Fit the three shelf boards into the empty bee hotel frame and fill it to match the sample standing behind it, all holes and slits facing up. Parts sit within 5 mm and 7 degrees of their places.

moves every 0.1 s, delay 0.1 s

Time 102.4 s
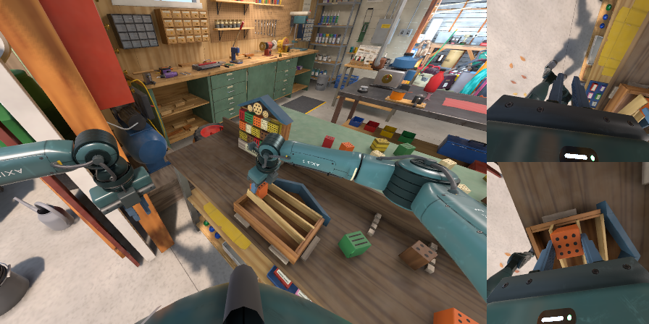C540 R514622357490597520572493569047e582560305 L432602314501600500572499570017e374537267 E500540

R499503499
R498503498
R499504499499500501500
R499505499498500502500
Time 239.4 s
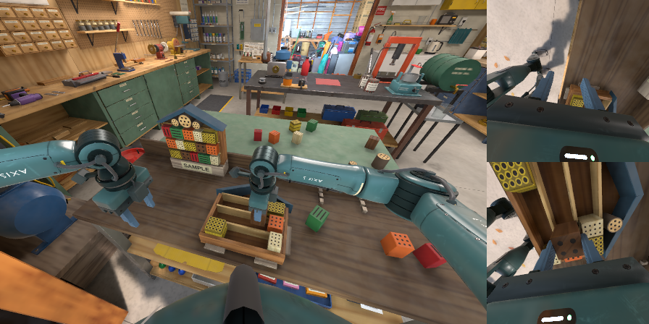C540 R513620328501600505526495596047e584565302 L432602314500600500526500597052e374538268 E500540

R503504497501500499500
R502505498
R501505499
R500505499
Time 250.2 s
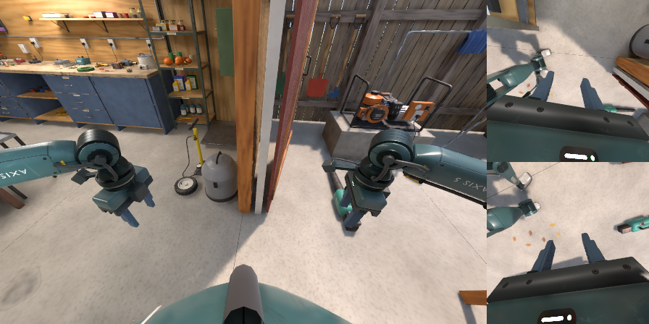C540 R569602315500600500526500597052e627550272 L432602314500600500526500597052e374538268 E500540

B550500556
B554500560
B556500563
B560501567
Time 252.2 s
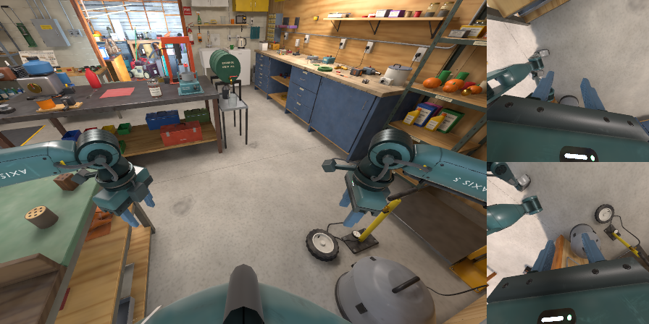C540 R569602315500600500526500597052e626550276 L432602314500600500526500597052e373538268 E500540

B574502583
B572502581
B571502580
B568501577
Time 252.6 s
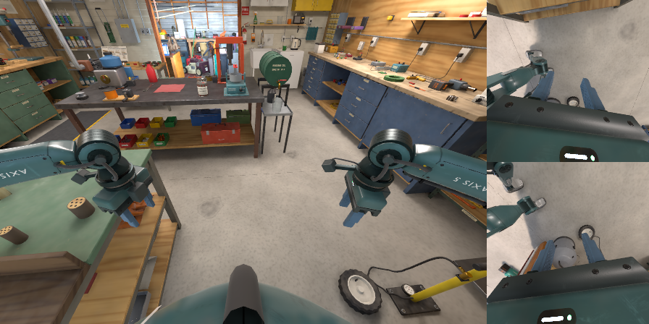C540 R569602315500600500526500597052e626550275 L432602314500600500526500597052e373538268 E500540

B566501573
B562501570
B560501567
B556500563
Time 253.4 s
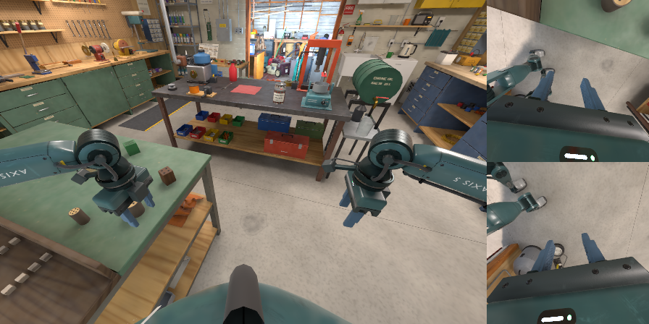C540 R569602315500600500526500597052e626550272 L432602314500600500526500597052e374538267 E500540

B539499543
B534499538
B529500533
B525499528
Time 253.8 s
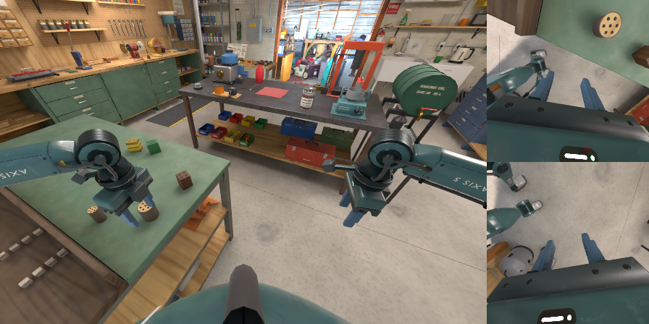C540 R569602315500600500526500597052e627550270 L432602314500600500526500597052e374538267 E500540

B521499523
B517499519
B511500513
B507500508
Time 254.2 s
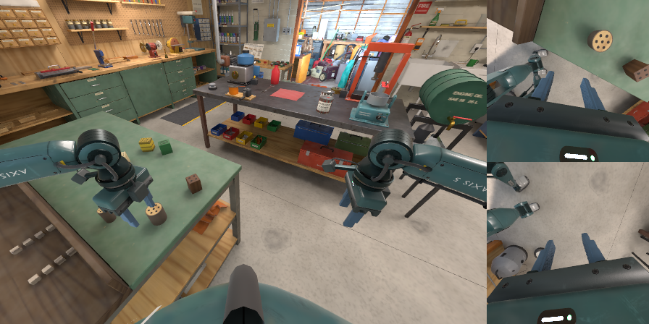C540 R569602315500600500526500597052e627550268 L432602314500600500526500597052e374538267 E500540

hold
hold
hold
hold
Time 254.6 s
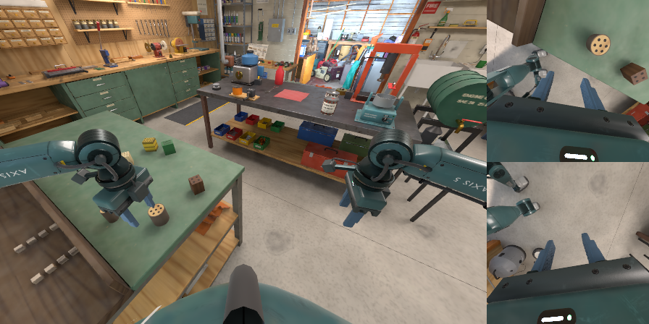C540 R569602315500600500526500597052e627550267 L432602314500600500526500597052e374538268 E500540

hold
hold
B500499502
B502497507
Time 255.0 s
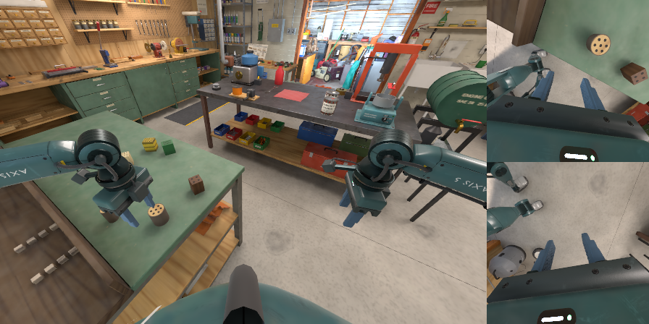C540 R569602315500600500526500597052e627550268 L432602314500600500526500597052e374538268 E500540

B503493515
B505490523
B507487530
B509485536
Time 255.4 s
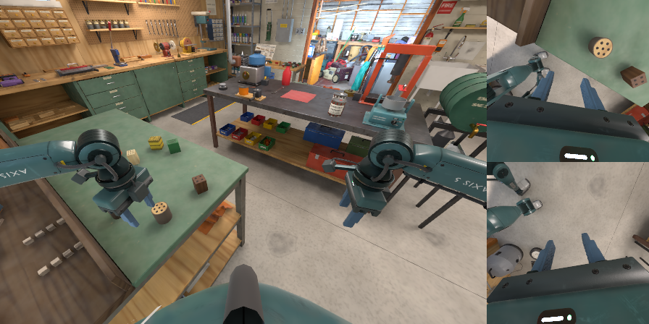C540 R569602315500600500526500597052e627550268 L432602314500600500526500597052e374538268 E500540

B510482542
B512479549
B513476556
B515474561
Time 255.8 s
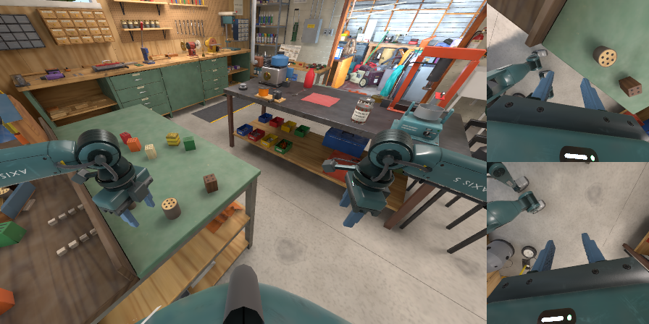C540 R569602315500600500526500597052e627550268 L432602314500600500526500597052e374538268 E500540

B516472566
B517470570
B518468574
B520467578
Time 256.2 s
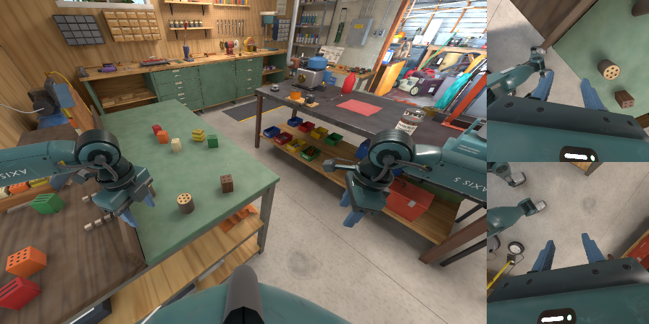C540 R569602315500600500526500597052e627550268 L432602314500600500526500597052e374538268 E500540

B521466581
B521465584
B521464585
B522464586
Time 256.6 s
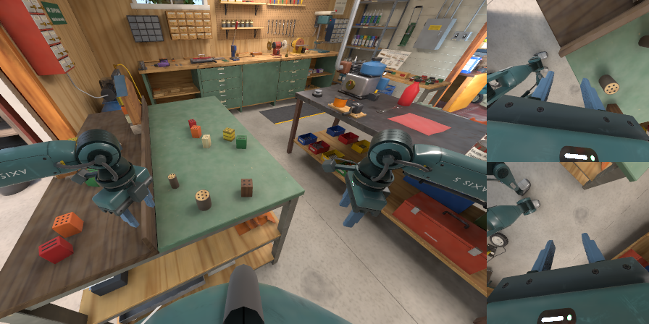C540 R569602315500600500526500597052e627550268 L432602314500600500526500597052e374538268 E500540

B522463587
B522463587
B522463587
B522464585
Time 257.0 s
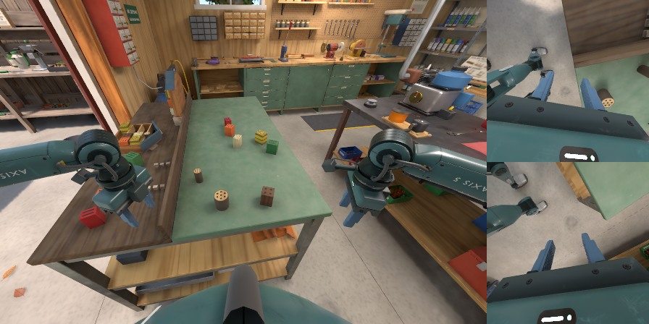C540 R569602315500600500526500597052e627550268 L432602314500600500526500597052e374538268 E500540

B521465584
B520466581
B519468578
B519469574
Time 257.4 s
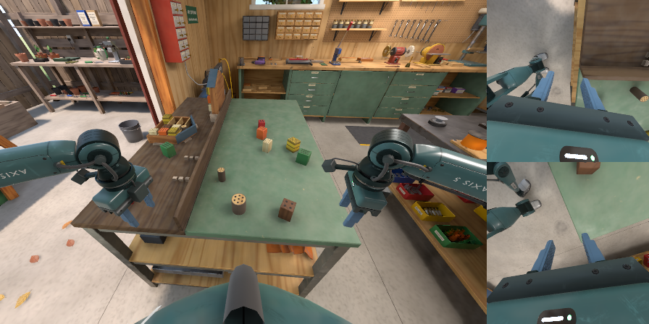C540 R569602315500600500526500597052e627550268 L432602314500600500526500597052e374538268 E500540

B518470571
B516472565
B514474561
B513477554
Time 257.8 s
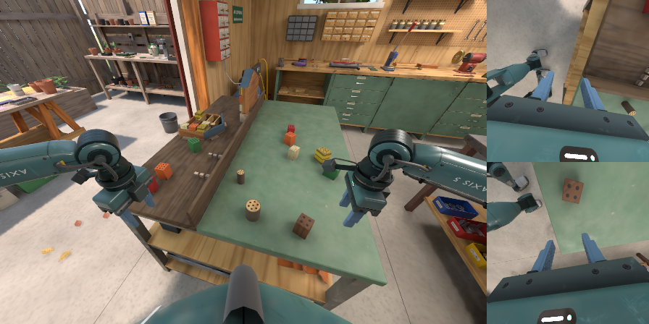C540 R569602315500600500526500597052e627550268 L432602314500600500526500597052e374538268 E500540

B512479549
B510482542
B508484536
B507487530
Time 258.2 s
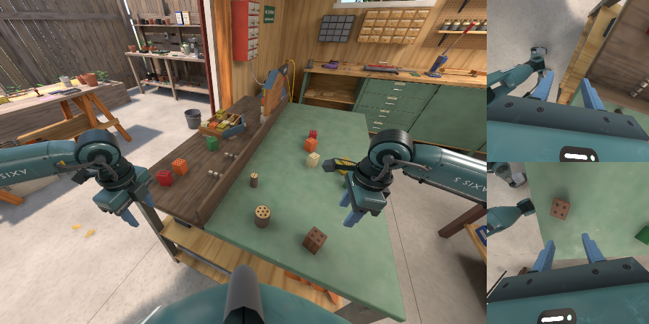C540 R569602315500600500526500597052e627550268 L432602314500600500526500597052e374538268 E500540

B505490522
B503494514
B502497508
hold
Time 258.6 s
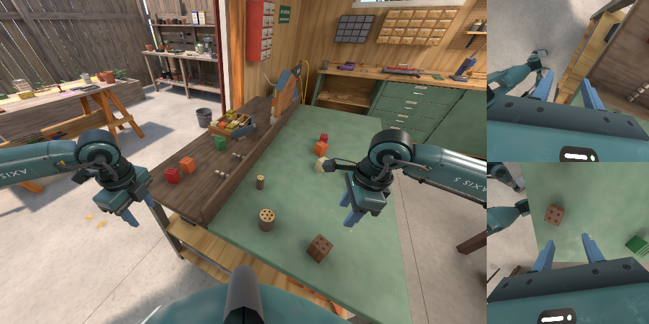C540 R569602315500600500526500597052e627550268 L432602314500600500526500597052e374538268 E500540

hold
hold
hold
R511503509501504501512 L515502503500499500520
R523506520501508502500 L530505506500498500500
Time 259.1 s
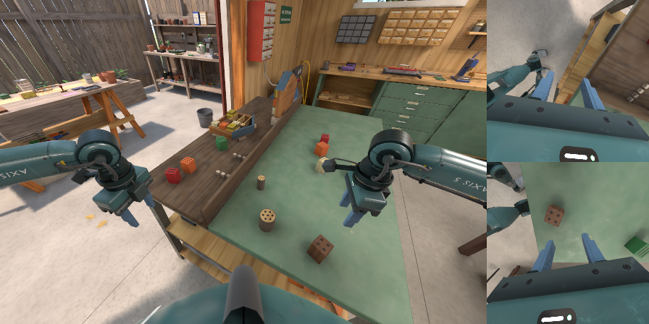C540 R569602315500600500526500596052e628550267 L432602314500600500526500597052e375538270 E500540

R534509528502512503500 L543507509500498500500
R538510532503514503500 L549508510500497500500
R539509534503515503500 L552509510500497500500
R539509534503515504500 L552509509500497500500e538502539
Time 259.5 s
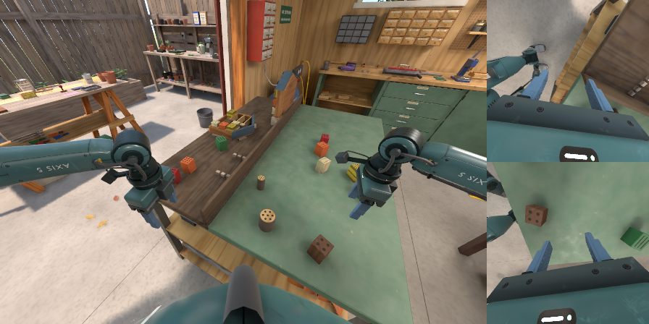C540 R583606327496600503543499590064e629550264 L450605318500600500522500598072e387540286 E500540

R540510534503515504500e500502499 L552508510500497500500e541502536
R540510534503514503500e497502506 L552508510500497499500e543504532
R539510534503514503500 L552508510500497499500
R539509535503515503500 L552509510501497500500
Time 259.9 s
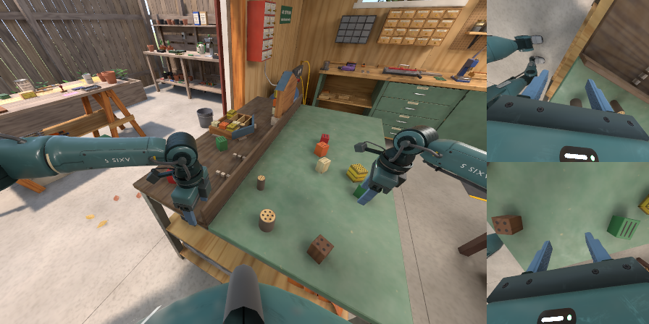C540 R600610342492599508561499579064e627552267 L472609323500600499518501598072e405542301 E500540

R540509535503515503500 L552508510501497500500
R539510535503515503500 L552508510500497499500
R536510532503514503500 L552508510500497499500
R532510529503513503500 L552508510501497500500
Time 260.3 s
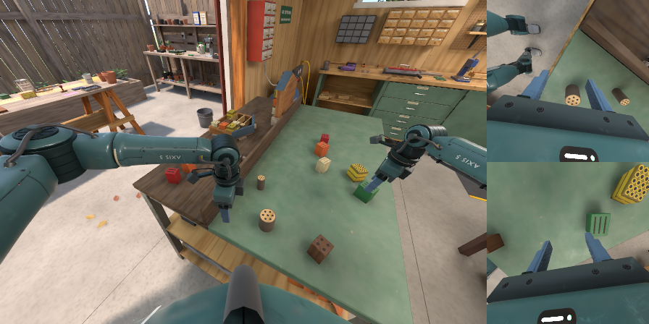C540 R617614356489599513577500564064e622554275 L494612328500600499513501599072e426545308 E500540

R525513523503510502500 L552509510501497500500
R518518517502507501500 L550509510500497499500
R510524510 L542513508500497499500
R504525505 L531519506
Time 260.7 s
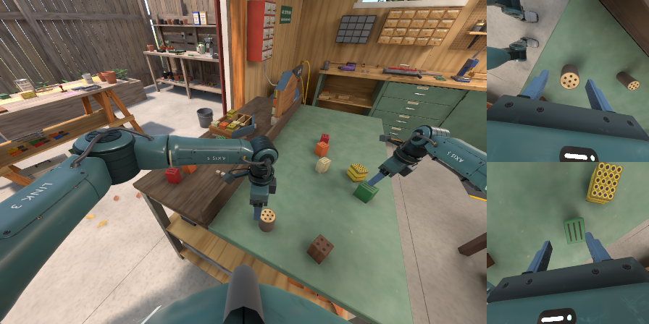C540 R627621364488598517585501553064e616557283 L515616332500600499509501600072e447549310 E500540

R501517502 L518524504501499500500
L508525503
L502517502
hold
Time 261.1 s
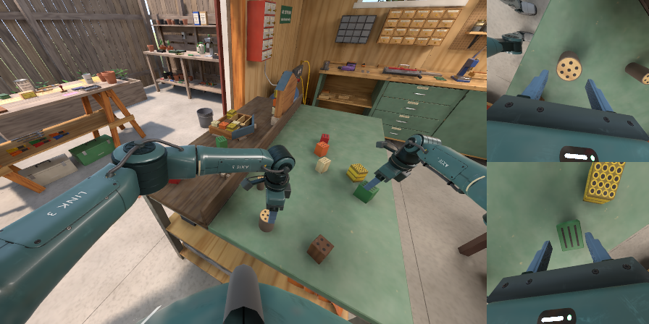C540 R627627365489598518585500553064e614559284 L522626333499600500507501600072e454554309 E500540

hold
hold
hold
R501505503500501500500 L496503501
R503510505500502500500 L493507501
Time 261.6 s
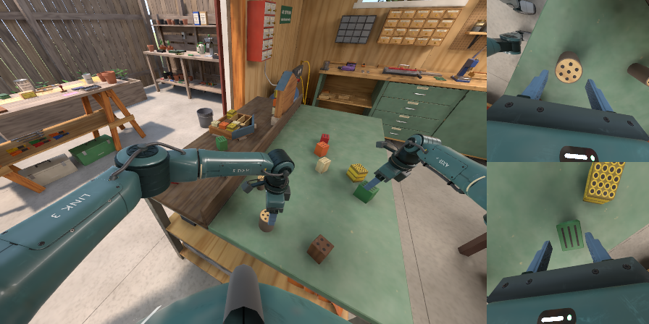C540 R627627365489598518585500553064e613559285 L522626334500600500507500600072e454554309 E500540

R502515504 L494511501
R501517501 L497513500
R500516500 L499512500
R500512500 L500509500
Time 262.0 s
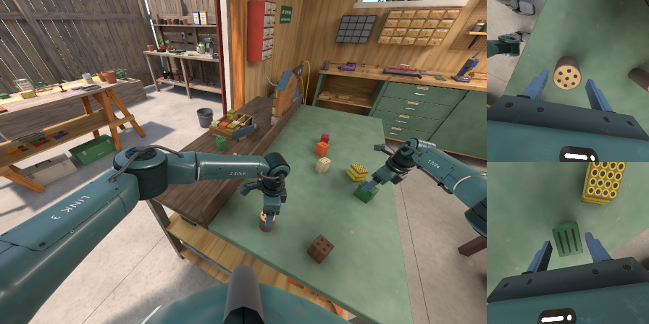C540 R628633366489598518586500552064e609562288 L520631334500600500507500600072e453557308 E500540

L500505500
R500502500
hold
R501500500500500500460 L500499500500500499460
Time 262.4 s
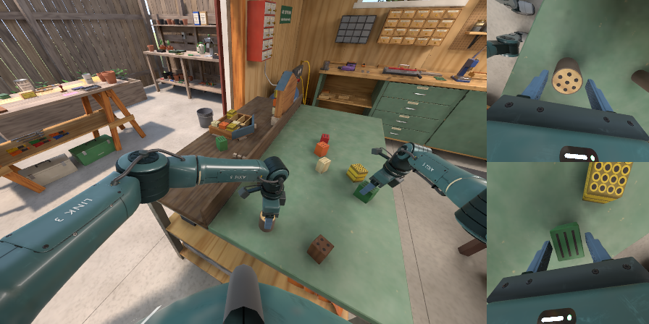C540 R628635366489598518586500552064e608563288 L520633334500600500507500600072e453558308 E500540

R500500500500500500460 L500499500500500499460
R500499500500500500460 L500500500500500500460
R500500500500500500460 L500500500500500500460
R501500500500500500490 L500500500500500500490
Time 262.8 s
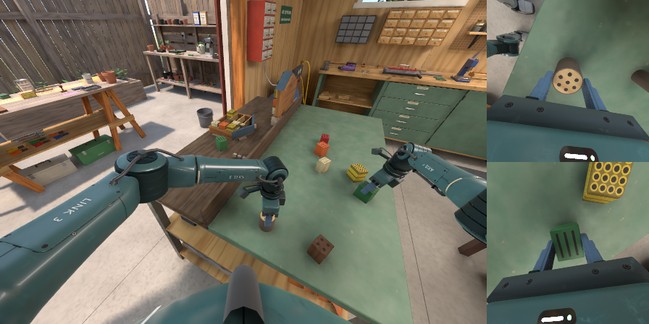C540 R628635366489598518586500552047e608563288 L520633334500600500507500600056e453557308 E500540

R500500500500500500490 L500500500500500500490
R500500500500500500490 L500500500500500500490
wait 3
R500499500 L500499500
R500492500 L500493500
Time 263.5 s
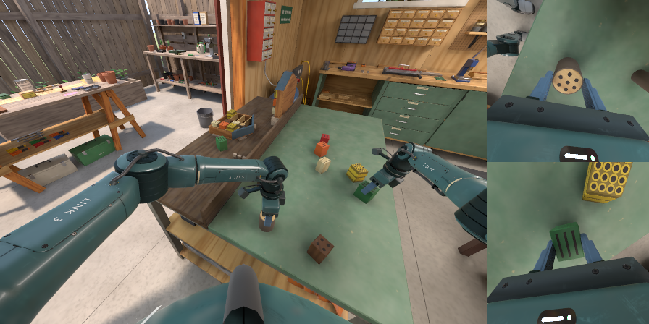C540 R628635366489598518586500552047e608563288 L520633334501600500507500600055e453557308 E500540

R500483500 L500484500
R500472500 L500472500
R500464500 L499464500
R500459499 L499458500
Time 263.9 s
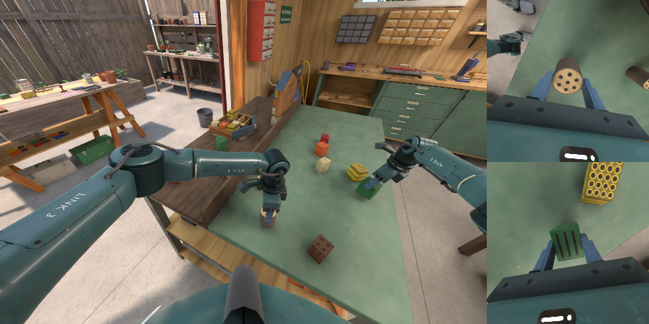C540 R628625366489598518586500552047e613558286 L520622334501600500507500600055e451552309 E500540

R498458498 L498457499
R492460493 L489460497
R484465486499499499500 L477467495500500501500
R473478476497498498500 L463480493
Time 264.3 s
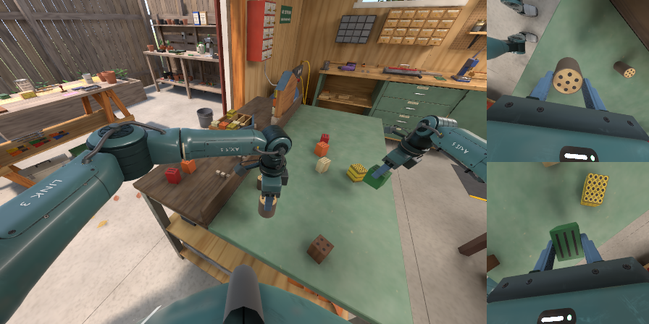C540 R625609363490598517585500552047e619552280 L515606333500600500507500600055e444543311 E500540

R464489469496497498500 L453491491
R460496465496496498500 L448498489
R459497465496496498500 L447499489
R460497465496497498500 L447499489
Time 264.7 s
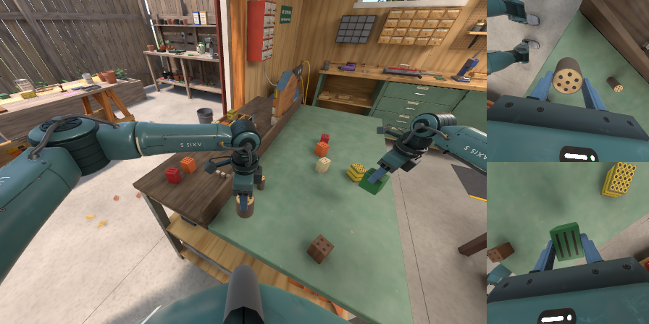C540 R609605350493599512583499556047e626550269 L495603328500600500507499600055e423541308 E500540

R460498465496497498500 L447499490e450495483
R459498465496497498500 L447499489e451496479
R459498465496497499500 L448499489e454497476
R459498465496497499500 L448500489e455498472
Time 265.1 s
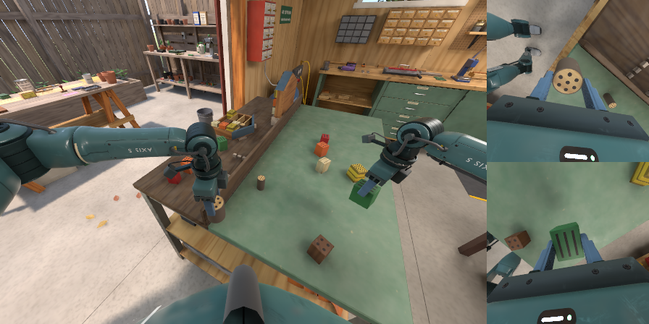C540 R592604335496600507580499560047e629550264 L473603323500600500507500600055e403540299 E500540

R460497466496497498500 L448499490e457498469
R460497466496496498500e500500502 L448499489e459498465
R461497467497496498500e497502507 L447499489
R467498472497497498500 L448499489
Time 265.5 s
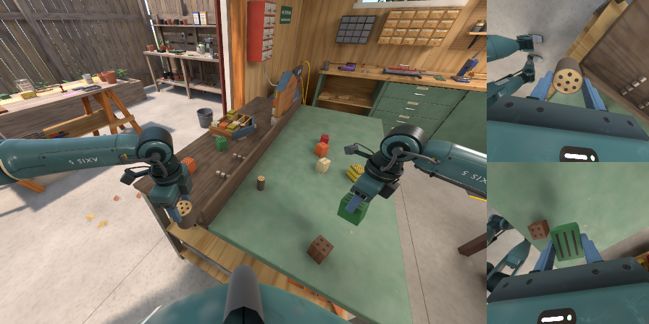C540 R576602320499600503577499564047e629549265 L451603318501600500507500600055e385539284 E500540

R476498480 L450498490
R486499489498499500500 L458498492
L469499494
L483500496
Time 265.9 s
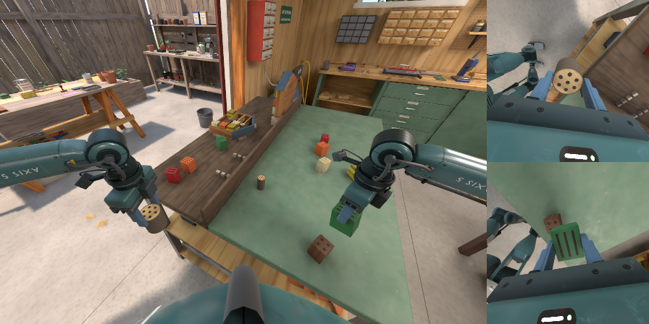C540 R569602315500600500576500565047e628550267 L433602314501600500507500600055e375540269 E500540

hold
hold
hold
B500501503
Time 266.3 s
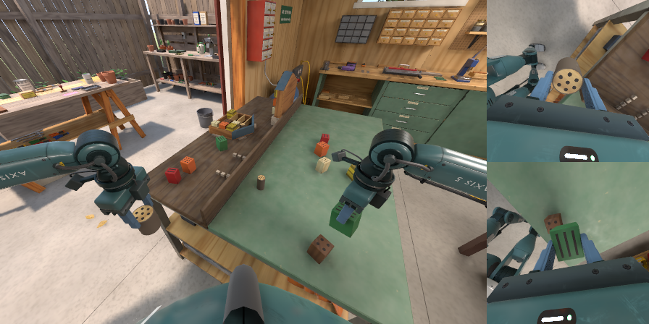C540 R569602315500600500576500565047e627550267 L432602314500600500507500600055e374540267 E500540

B501504510
B502508521
B502512533
B502516544
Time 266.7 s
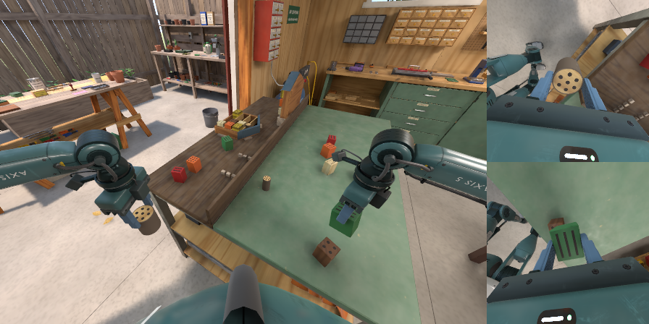C540 R569602315500600500576500565047e627550267 L432602314500600500507500600055e374540267 E500540

B503520554
B504523563
B504526570
B504528575
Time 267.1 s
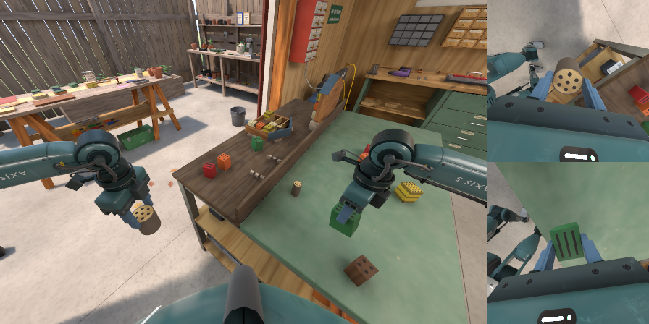C540 R569602315500600500576500565047e627550267 L432602314500600500507500600055e374540267 E500540

B504529578
B504530581
B504530582
B503529579
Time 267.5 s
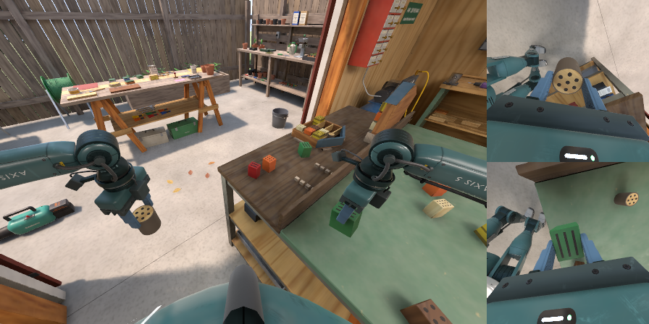C540 R569602315500600500576500565047e627550267 L432602314500600500507500600055e374540267 E500540

B503528576
B503527572
B504524564
B504521557
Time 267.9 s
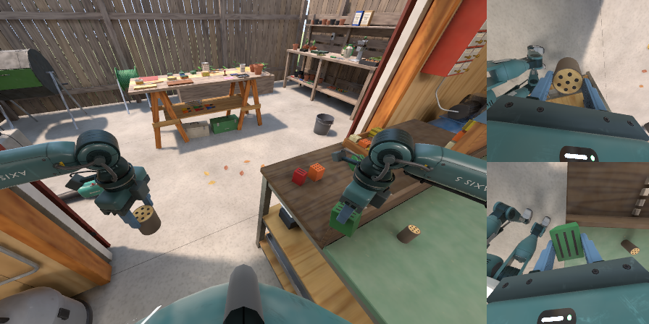C540 R570602315500600500576500565047e628550267 L432602314500600500507500600055e374540267 E500540

B503517548
B502513538
B501509527
B501505515
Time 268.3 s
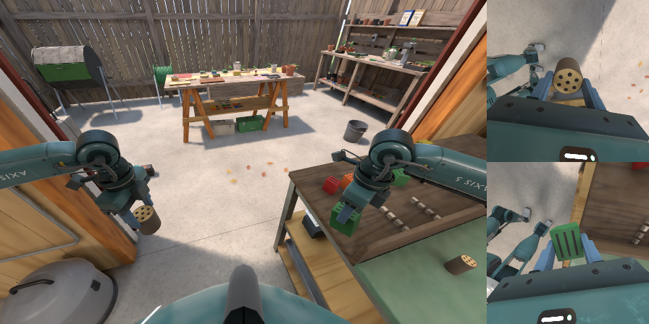C540 R570602315500600500576500565047e628550267 L432602314500600500507500600055e374540267 E500540

B502502505
B507501502
B515500504
B524501507
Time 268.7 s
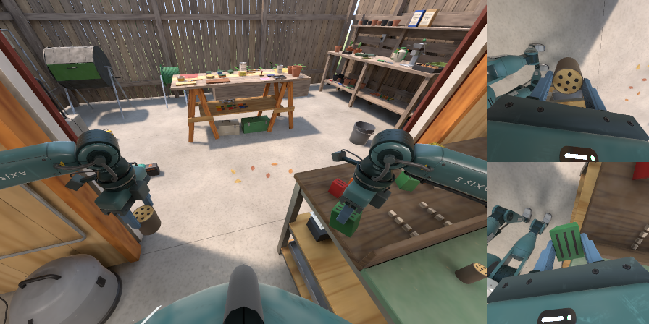C540 R569602315500600500576500565047e627550268 L432602314500600500507500600055e374540268 E500540

B532501509
B540502512
B547502514
B554503516
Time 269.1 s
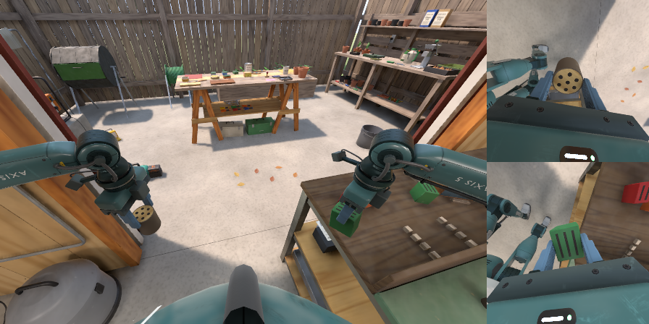C540 R569602315500600500576500565047e627550268 L432602314500600500507500600055e374540268 E500540

B559503517
B564503519
B567503520
B571503521
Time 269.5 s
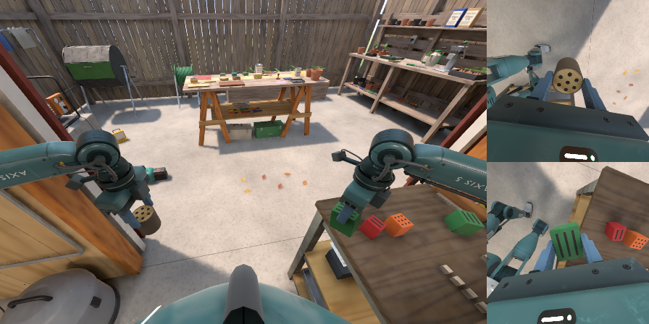C540 R569602315500600500576500565047e627550268 L432602314500600500507500600055e374540268 E500540

B571504521
B573504521
B573504521
B572503521
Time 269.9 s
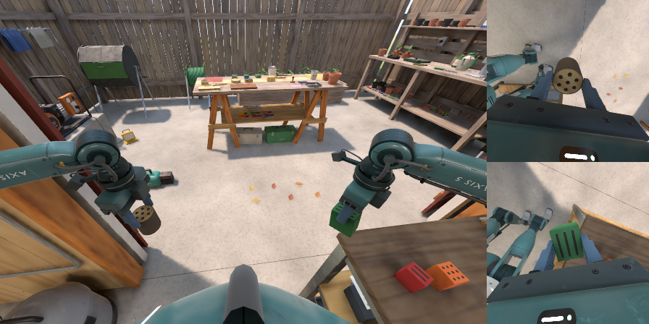C540 R569602315500600500576500565047e628550267 L432602314500600500507500600055e374540268 E500540

B569503520
B567503520
B563503519
B558503517
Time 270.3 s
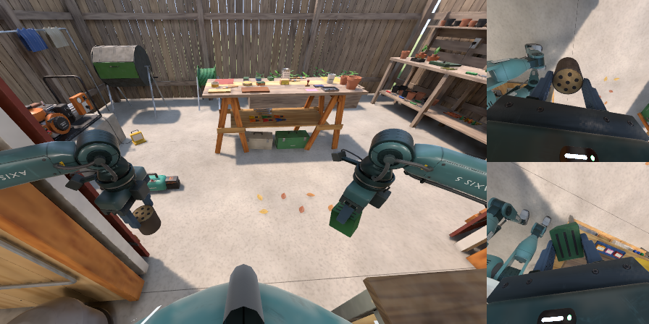C540 R569602315500600500576500565047e627550267 L432602314500600500507500600055e374540267 E500540

B550502514
B544502513
B537502511
B529501509
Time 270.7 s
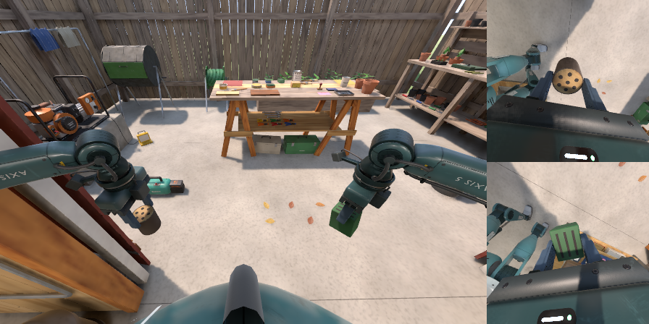C540 R569602315500600500576500565047e627550267 L432602314500600500507500600055e374540267 E500540

B521500506
B512500504
B505500501
B503501497
